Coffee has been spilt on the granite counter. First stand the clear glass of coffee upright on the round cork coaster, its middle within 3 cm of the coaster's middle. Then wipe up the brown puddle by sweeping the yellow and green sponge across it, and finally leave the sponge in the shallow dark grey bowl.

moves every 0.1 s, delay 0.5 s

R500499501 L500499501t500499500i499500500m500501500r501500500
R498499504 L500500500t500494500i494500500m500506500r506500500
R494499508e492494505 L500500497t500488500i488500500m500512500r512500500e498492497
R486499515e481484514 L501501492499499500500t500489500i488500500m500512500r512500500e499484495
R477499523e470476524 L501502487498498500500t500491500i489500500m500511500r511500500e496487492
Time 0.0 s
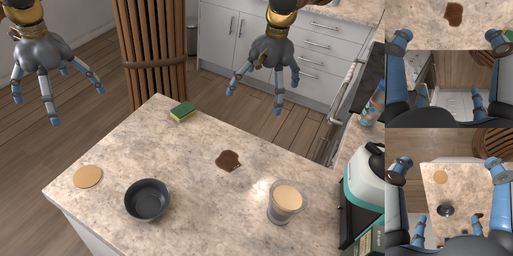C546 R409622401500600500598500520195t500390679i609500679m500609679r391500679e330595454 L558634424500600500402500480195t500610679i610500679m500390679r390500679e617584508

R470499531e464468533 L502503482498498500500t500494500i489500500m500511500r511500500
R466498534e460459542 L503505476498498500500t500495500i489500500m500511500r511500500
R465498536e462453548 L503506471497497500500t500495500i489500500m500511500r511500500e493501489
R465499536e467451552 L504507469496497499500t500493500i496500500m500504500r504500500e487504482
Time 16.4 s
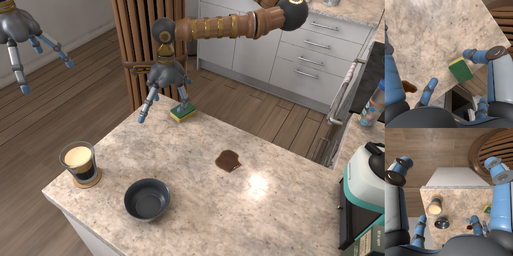C546 R377622433500600500598500520195t500390679i609500679m500609679r391500679e297566498 L481672449499600496421501561092t500556679i646500657m500444679r356500659e582594472

L502510502
hold
hold
L501504502t500499500m500501500r498500498
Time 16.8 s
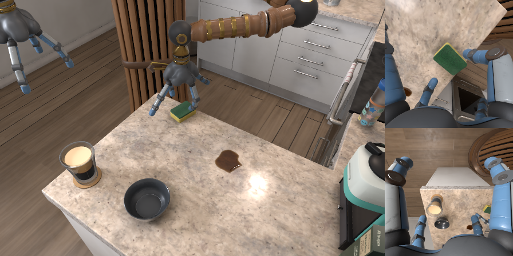C546 R377622433500600500598500520195t500390679i609500679m500609679r391500679e297566498 L493679460499600500433500574092t500556679i646500657m500444679r356500659e594596482

L501510502t500495500m500505500
L501517502
L501520502t500495500m500505500
L501518501t500495500m500505500
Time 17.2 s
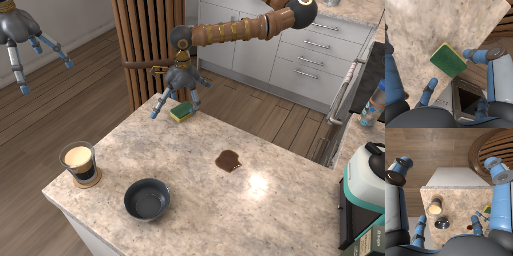C546 R377622433500600500598500520195t500390679i609500679m500609679r391500679e297566498 L493682461500600500433500575092t500556679i646500657m500444679r356500659e594598483

L501512501t500495500m500505500
L501506502t500495500m500505500
Lt500495500m500505500
Lt500495500m500505500
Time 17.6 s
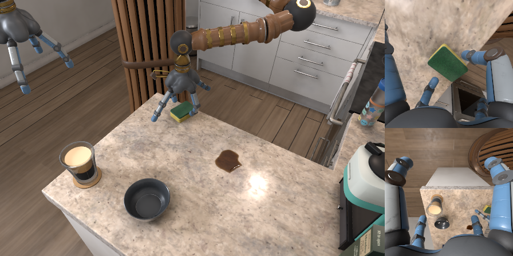C546 R377622433500600500598500520195t500390679i609500679m500609679r391500679e297566498 L493688461500600500433500574084t500552679i646500657m500448679r357500660e594600483

Lt500495500m500505500
Lt500495500m500505500
L501500501500501500500t500495500m500505500
Lt500495500m500505500
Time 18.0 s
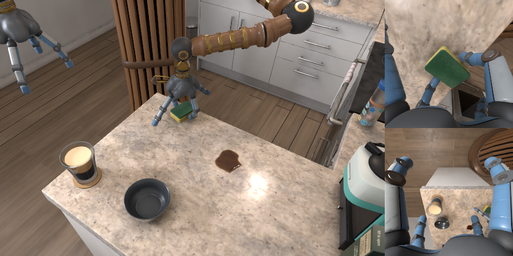C546 R377622433500600500598500520195t500390679i609500679m500609679r391500679e297566498 L494693461500600500433500574072t500546679i646500657m500454679r357500660e593603484

Lt500495500m500506500
Lt500494500m500506500
Lt500494499m500507499
Lt500493499m500508499
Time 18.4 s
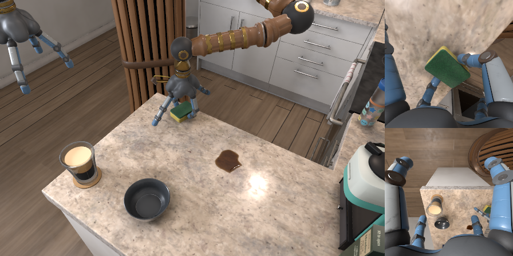C546 R377622433500600500598500520195t500390679i609500679m500609679r391500679e297566498 L494693461500600500433500575062t500540679i646500657m500459679r357500660e594603484

Lt500493499m500508499
Lt500498499m500504498
Lt500494497i498500502m500510496r498500498
Lt500491496i493500506m500514494r502500502
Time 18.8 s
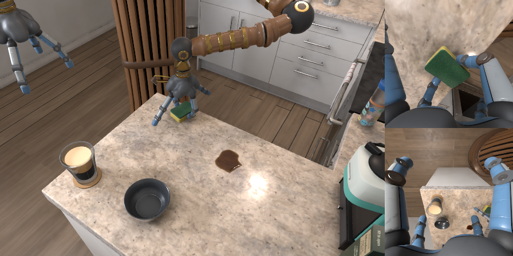C546 R377622433500600500598500520195t500390679i609500679m500609679r391500679e297566498 L494693461500600500434500575055t500536680i646500657m500462680r357500660e593603484

Lt500488496m500517494r506500505
Li492500506r509500507
Lt500492497i492500506m500512495r509500507
Li492500506r506500504
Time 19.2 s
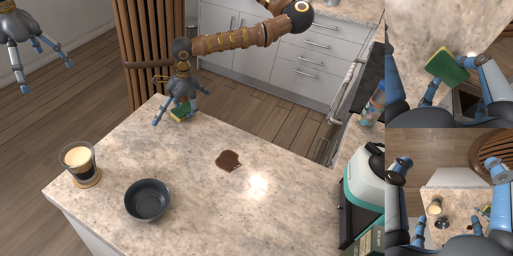C546 R377622433500600500598500520195t500390679i609500679m500609679r391500679e297566498 L494693461500600500434500575050t500533680i646500657m500464680r357500660e593603484

Lt500493497i492500505m500510496r503500502
L500500501i492500505
Li492500505r504500502
Li492500505
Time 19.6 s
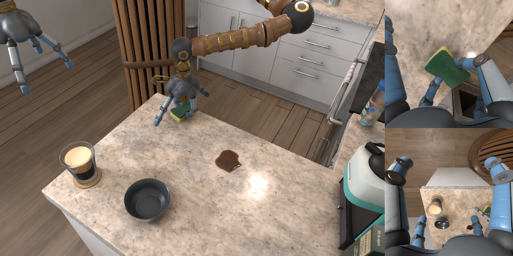C546 R377622433500600500598500520195t500390679i609500679m500609679r391500679e297566498 L494693461500600500434500575037t500528678i638500664m500472678r365500667e593603484

Li491500505r504500502
L501497501r505500503
L501492501r506500503e502499501
L503484498i497500501e503495501
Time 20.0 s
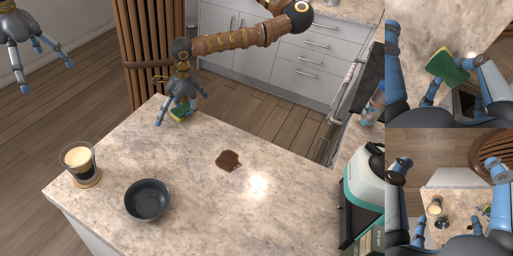C546 R377622433500600500598500520195t500390679i609500679m500609679r391500679e297566498 L494693461500600500434500575035t500527678i628500670m500472678r370500670e593603484

L507475493i497500501
L515477484i497500501r503500501
L523489472r503500501
L528498465r503500501
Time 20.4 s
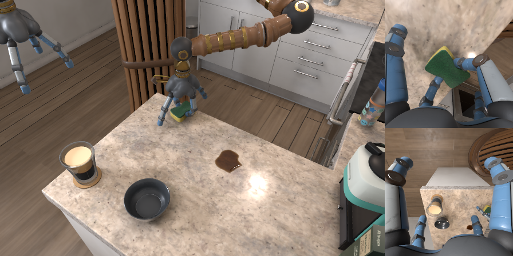C546 R377622433500600500598500520195t500390679i609500679m500609679r391500679e297566498 L494692461500600500434500575035t500527678i619500676m500473678r376500673e593603484

L531501463r503500501e509495508
L530501463e508496507
L529501464e506496505
L530501464e503498503
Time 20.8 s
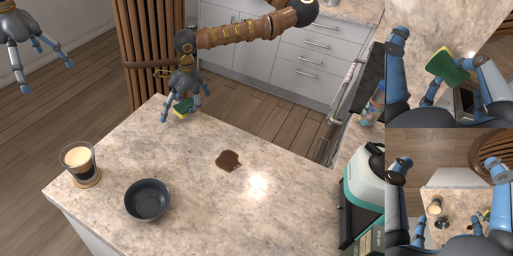C546 R377622433500600500598500520195t500390679i609500679m500609679r391500679e297566498 L498683456500600500434500575034t500527678i616500677m500473678r381500676e596597485

L530501464
L528502465
L525503469
L519506478
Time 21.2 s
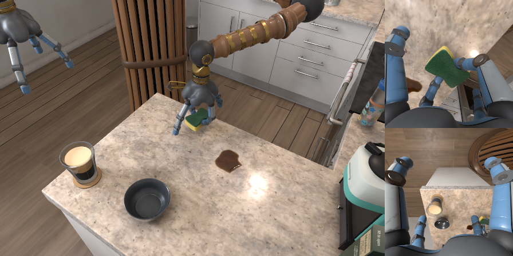C546 R377622433500600500598500520195t500390679i609500679m500609679r391500679e297566498 L511684439500600501434499575034t500527678i616500677m500473678r385500677e600594488

L510509490
L503508498
hold
hold
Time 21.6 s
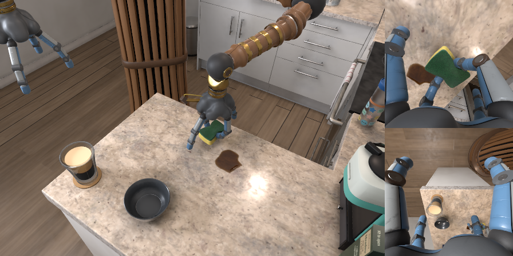C546 R377622433500600500598500520195t500390679i609500679m500609679r391500679e297566498 L524685423500600501434499575034t500527678i616500677m500473678r385500677e601593489

hold
hold
L503505499
L505511497
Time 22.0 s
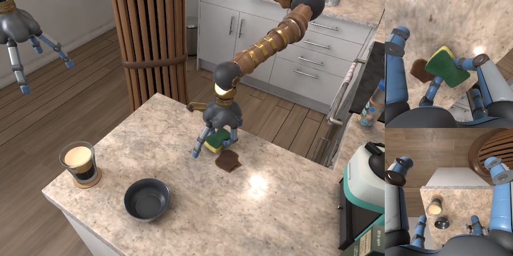C546 R377622433500600500598500520195t500390679i609500679m500609679r391500679e297566498 L527688418500600501434499575034t500527678i616500677m500473678r385500677e601594488

L508512493
L512510488
L517506483
L520502479
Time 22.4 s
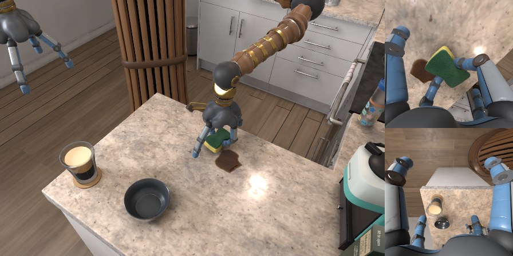C546 R377622433500600500598500520195t500390679i609500679m500609679r391500679e297566498 L527689418500600500434500575034t500527678i616500677m500473678r385500677e601594488

L522500477
L522500477e495504496
L522500477
L522500477
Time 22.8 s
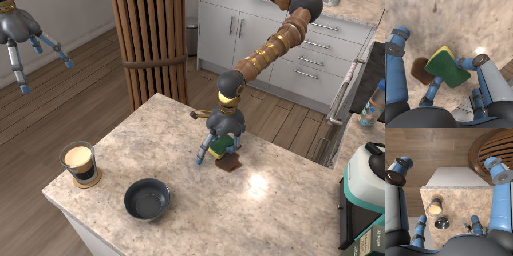C546 R377622433500600500598500520195t500390679i609500679m500609679r391500679e297566498 L531694414500600501434499575034t500527678i616500677m500474677r385500677e600596488

L522499476
L520500477
L512500476
L503500476
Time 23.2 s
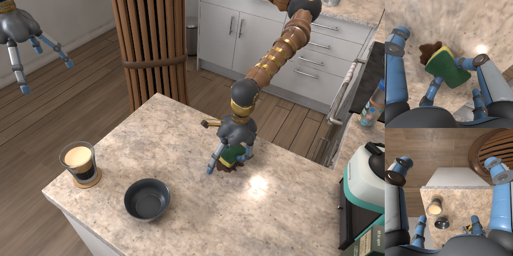C546 R377622433500600500598500520195t500390679i609500679m500609679r391500679e297566498 L541694403500600501434499575033t500527678i616500677m500474677r385500677e598596487

L490500479
L479500485
L475500500
L476500515
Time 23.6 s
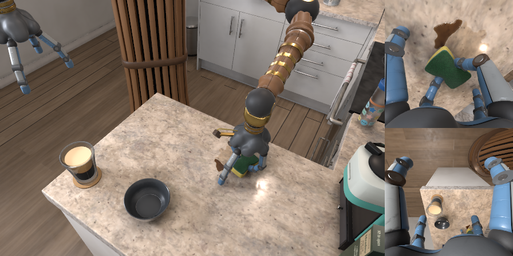C546 R377622433500600500598500520195t500390679i609500679m500609679r391500679e297566498 L549694393500600501434499575033t500527678i616500677m500474677r385500677e595596483

L479499524
L480499526
L480500526
L480501525m500509496
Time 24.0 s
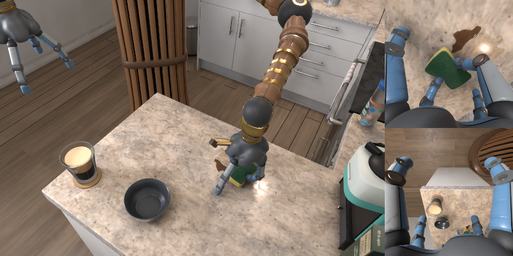C546 R377622433500600500598500520195t500390679i609500679m500609679r391500679e297566498 L544694384500600501434499575033t500526678i616500677m500474677r385500677e587597476

L480500525e503506504
L480500525
L480499525
L481495525
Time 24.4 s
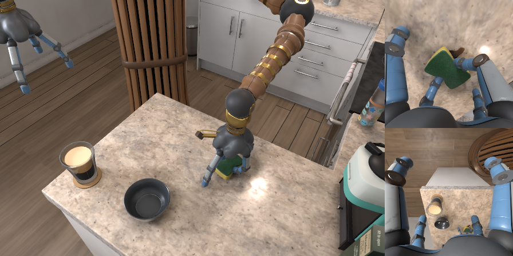C546 R377622433500600500598500520195t500390679i609500679m500609679r391500679e296566498 L534694393500600500434500575033t500526678i616500677m500473677r385500677e589596478

L484485521
L488475516
L493476511
L495483507
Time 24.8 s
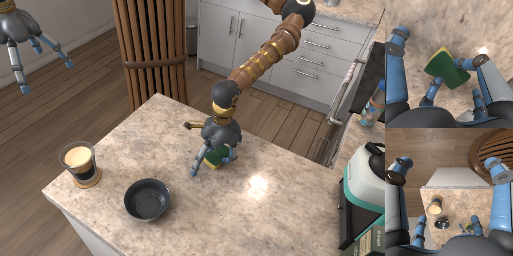C546 R377622433500600500598500520195t500390679i609500679m500609679r391500679e297566498 L526694402500600500434501575033t500526678i616500677m500474677r385500677e591597480

L498491504
hold
hold
L497499497
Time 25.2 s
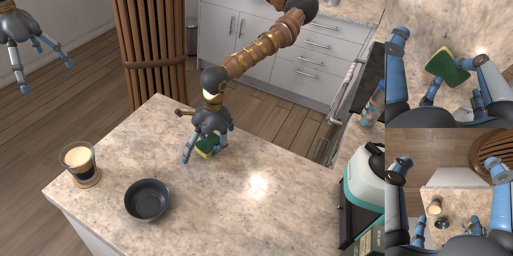C546 R377622433500600500598500520195t500390679i609500679m500609679r391500679e297566498 L518686412500600500434501575033t500526678i616500677m500474677r385500677e593594481

L492497491499500500500
L485495483
L478493475499500500500
L472492469498500501500
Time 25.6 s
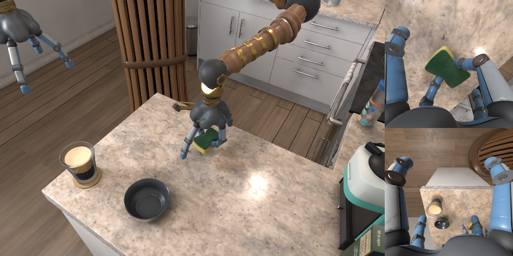C546 R377622433500600500598500520195t500390679i609500679m500609679r391500679e297566498 L517683413500600500434500575033t500526678i616500677m500474677r385500677e594591481

L470491466
L470491465498500500500
L469490465497500500500
L469490466497500501500e459502480
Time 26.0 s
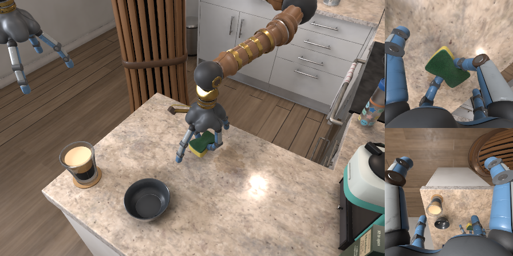C546 R377622433500600500598500520195t500390679i609500679m500609679r391500679e297566498 L512682407500600500434500575033t500526678i616500677m500474677r385500677e589591477

L469490465497500501500
L469491465
L469491465497500500500
L469491465496500500500
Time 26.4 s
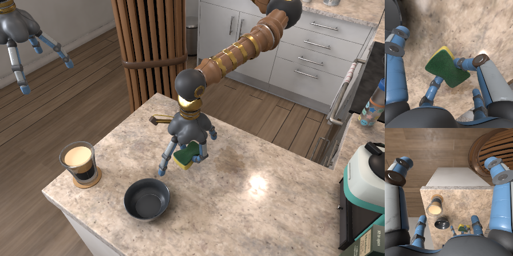C546 R377622433500600500598500520195t500390679i609500679m500609679r391500679e297566498 L498679391500600498434501575033t500526678i616500677m500474677r385500677e574590466

L470490465496500501500
L472491467
L476494472497500500500
L485500483
